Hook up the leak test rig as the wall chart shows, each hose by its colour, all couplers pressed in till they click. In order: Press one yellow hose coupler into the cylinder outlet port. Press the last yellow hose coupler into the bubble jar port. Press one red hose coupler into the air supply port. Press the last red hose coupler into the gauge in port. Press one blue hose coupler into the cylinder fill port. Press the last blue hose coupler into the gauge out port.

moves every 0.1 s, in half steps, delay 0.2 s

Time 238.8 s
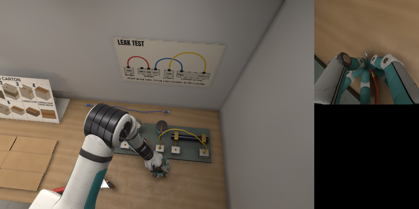C558 R507758304551579466439562549011t500489644i509498642m513513645r491507644l489495643e465610302

R500510498
R500508498t500500499i499499500m494497497r504499498l501501499
R500504498t500495502i505497503m496500500r501505501l496500502
Rt500489503i512495504m500506502r496511503l490498504
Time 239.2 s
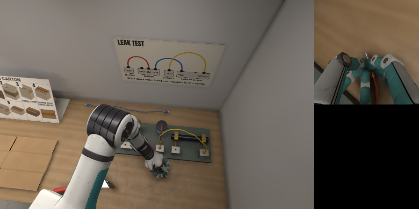C558 R507760303550578461439563547011t500489644i509498642m513513645r491507644l489495643e466613303

Rt500489503i513495504m501507502r495512503l489498504
Ri510497502m502507501r495511502l492498502
Ri505498501r497510502
hold
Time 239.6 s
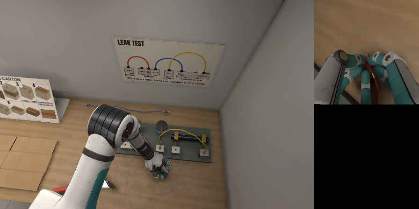C558 R507760303550578462439563548027t500478646i520494646m513518647r487515646l480494646e466613303

Rt500498500m501502500r500502500l498499500
Rt500495500i504499500m502502500r498501500l495498500
Rt500495500i505498500m502502500
Ri504499500
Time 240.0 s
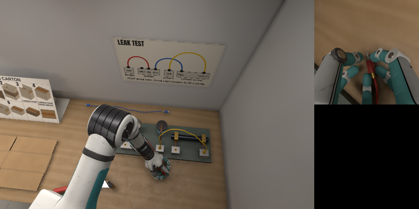C558 R507760303550578462439563548036t500476647i523493647m515522647r485522647l477493646e466613303

Rm501501500
hold
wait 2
R500498498500504500500
R501498496500510500500
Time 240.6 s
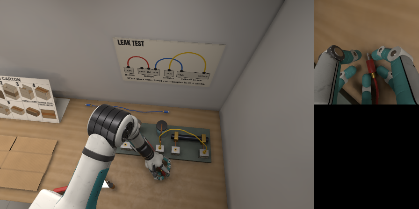C558 R507760303550578462439563548041t500471647i527491647m517523647r483523647l473491646e466613303

R503500496500516500500
R503500494500520500500
R504500493500522500500
R504500493500522500500
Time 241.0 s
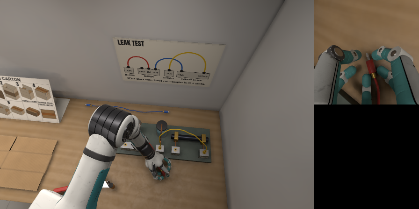C558 R507760303547578457443563553041t500471647i527491647m517523647r483523647l473491646e467614303

R503502494500516500500r500501500
R503502496500512500500
hold
Rm500502500r499502500
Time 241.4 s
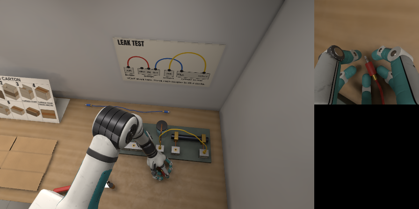C558 R507760302540578451451563560040t500471647i527491647m517522646r484522646l473491646e469615303

hold
hold
Rm500503501r499503501
hold
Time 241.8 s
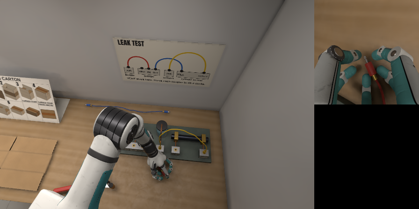C558 R507760301539578451452563561040t500471647i527491647m517522646r483522646l473491646e469615303

hold
R503502496
Rt500504500i497501500m499500501r501499501l503501500
R502502498t500502499i498500499m499500500r500501500l501500499
R502504498t500505498i493502497m496496498r503496498l506502498
R500506500t500507497i489504495m493492496r506492496l510503496
Rt500508497i488504495m493491496r507491496l511504496
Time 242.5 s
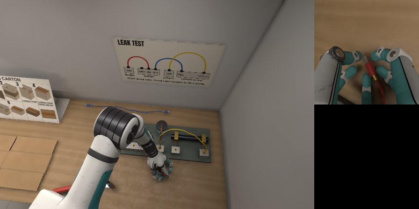C558 R507761301539578451452563561036t500474646i524492646m516521646r484521645l475492646e470615303

hold
Rt500504499l505502498
Rt500500501i501500501m496500499r504499499l500500501
Rt500501500i500500501m495499498r505498498l501500500
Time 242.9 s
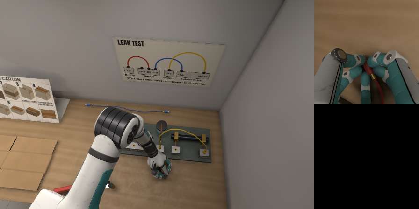C558 R507762302539578451452563561022t500482643i514496641m514513643r486514643l485495642e469616304

R500500500i499500500
Rm495498498
Rl501500499
hold
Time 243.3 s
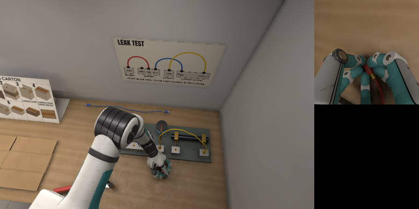C558 R507762302539577451452563561021t500483643i513496642m514513643r486514643l486495642e469616304

hold
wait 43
R500496498t500498500i502499501m496501499r504500499l497499501
R500494498t500499500i501500500m495500499r505499498l499500500
Rt500500499i500500499m495499498r505498498l500501500
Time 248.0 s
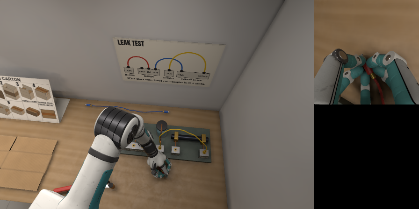C558 R507762302539577451452563561020t500483643i513496641m514512643r486513643l487495641e469616304

R499496496i499500499
Rt500501500i499500500l501500500
R500498498
hold
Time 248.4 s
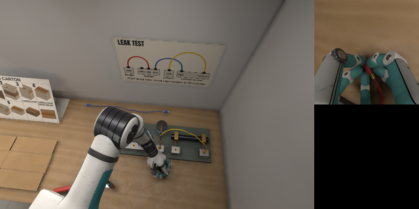C558 R507761302539577451452563561020t500483642i513496641m514513643r486513643l486496642e469615303

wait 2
R500496498
R500492498
R500486498
R500484498
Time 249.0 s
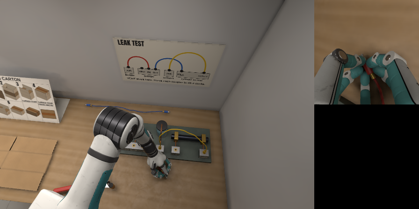C558 R507760302539577451452563561020t500483643i512496641m514513643r486513643l486495642e469615303

R500484498
R500484498
R500486498
R500490498
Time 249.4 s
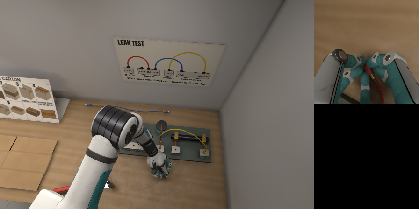C558 R507757302539578451452563561020t500483643i512496641m514513643r486513643l486495642e469612302

hold
hold
hold
hold
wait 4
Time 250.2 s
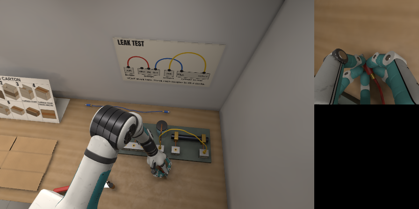C558 R507756302539577451452563561020t500483643i512496641m514513643r486513643l486495642e468611302

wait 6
R500496498
R500494500t500503498i496502497m492496496r508495496l505502497
R500492500t500504498i495502497m492495496r508494495
R500492498t500505498i494502497m490493495r509493495l507502497
R500492498
R500492498m491495496l503501499
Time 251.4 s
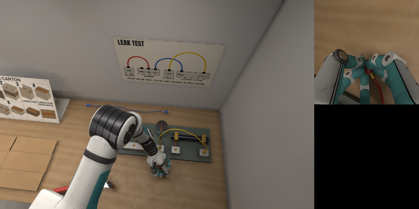C558 R507755302539577451452563561016t500486641i510497640m513511642r486511642l490497640e468611301

R500492498
R500494498
hold
hold
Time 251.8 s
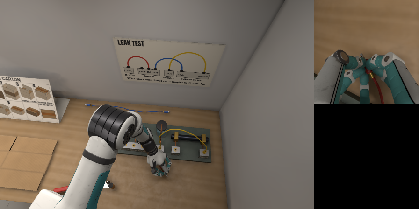C558 R507754302539577451452563561015t500487642i509497640m513510643r486510643l490497640e468609301

hold
hold
R500498498
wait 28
R498490500502500500500
R496478501504498501500
R491466502508494502500
R487460504512492502500
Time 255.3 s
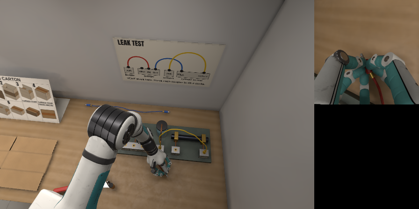C558 R507753302539578451452563561015t500487642i509497640m513510643r486510643l490497640e468608301

R483458505514494503500
R482458507516494503500
R482458507517494505500
R484458507517494505500
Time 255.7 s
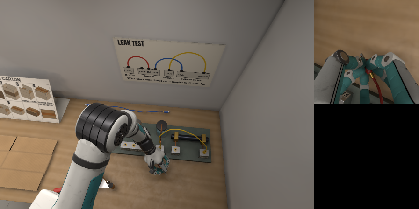C558 R504745304540582459448557563015t500487642i509497640m513510643r486510643l490497640e464599296

R486460509519494506500t500502499
R487462512521494506500
R487464512521494506500
R486466511521494506500
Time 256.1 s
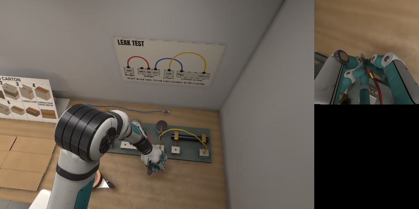C558 R500737306539588472443547568015t500487642i509497640m513510643r486510643l490497640e461587288

R486470511521496506500
R486474511521498508500
R486476511523498509500
R486478511523498509500
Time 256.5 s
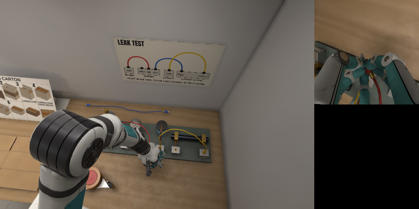C558 R497730310536593488439533572015t500487642i509497640m513510643r486510643l490497640e458579279

R484478511521498508500
R484480511520498510500
R484484511520500510500
R484486511520500510500
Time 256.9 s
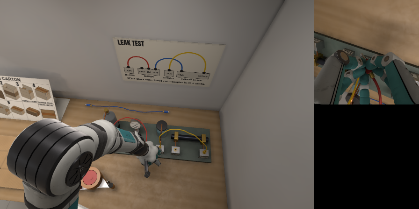C558 R494725313531595504436517575015t500487642i509497640m513510643r486510643l490497640e456573271

R482488511520500512500
R480488510520500512500
R480490510520500512500
R482490511520500512500
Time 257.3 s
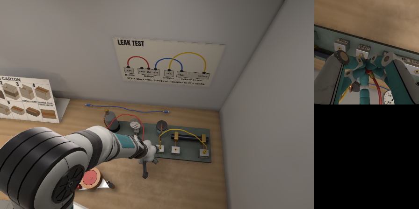C558 R490722317523595519435501576015t500487642i509497640m513510643r486510643l490497640e455570266

R482492509520502514500
R480494510520502514500
R478494510520502514500
R478494510520500514500
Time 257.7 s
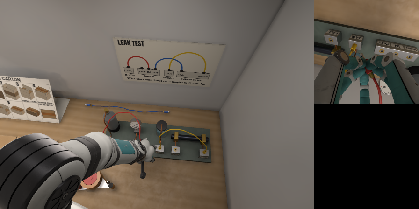C558 R484720320513593534437482575015t500487642i509497640m513510643r486510643l490497640e455569262

R479494512518500514500
R479496512517502516500
R481500513517502518500
R481504513515502517500
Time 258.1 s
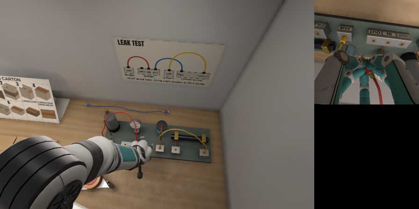C558 R480719323506589545440467573015t500487642i509497640m513510643r486510643l490497640e456569262

R481506513515504517500
R483508515515504519500
R483512513513504519500
R481512513513504519500
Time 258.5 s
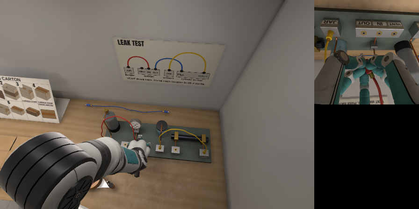C558 R475720327496584555447452569015t500487642i509497640m513510643r486510643l490497640e459571265

R481514513513504519500
R483518513510502520500
R486522511510502520500
R486526509511504518500
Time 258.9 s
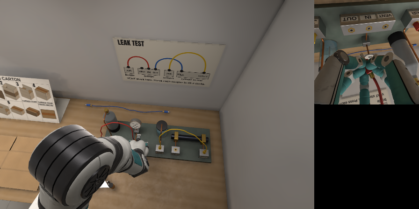C558 R471723331485576563458437565015t500487642i509497640m513510643r487510643l490497640e466578272

R484532509511504518500
R486536507511502518500
R489540506507500516500
R493540505504500511500
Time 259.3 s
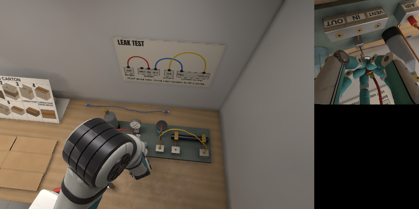C558 R467729334476568569469427561015t500487642i509497640m513510643r486510643l490497640e474587280

R496532501502500509500
R498522498
R498512498500502502500
hold
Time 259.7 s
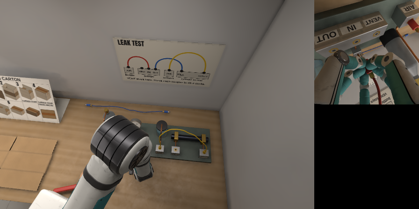C558 R465737336471564571475423559015t500487642i509497640m513510643r486510643l490497640e479595284

R498498498500500500500
hold
hold
hold
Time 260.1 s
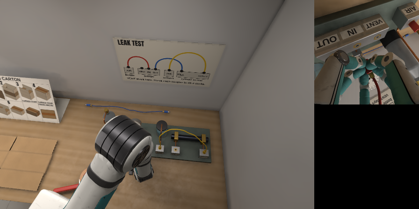C558 R465738335471564571476423559015t500487642i509497640m513510643r486510643l490497640e479597285

hold
hold
hold
hold
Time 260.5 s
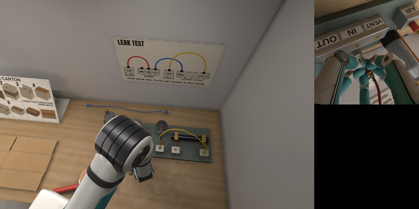C558 R465738335471564571476423559015t500487642i509497640m513510643r486510643l490497640e479596285

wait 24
R500502498
R500506498
R500510500
R500512500
R498512498500500498500
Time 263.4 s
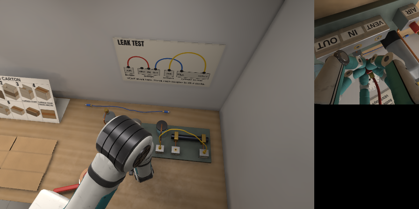C558 R465739335471564571476423559015t500487642i509497640m513510643r486510643l490497640e480597286

R500512498
R500508498
R500506498
R500504498
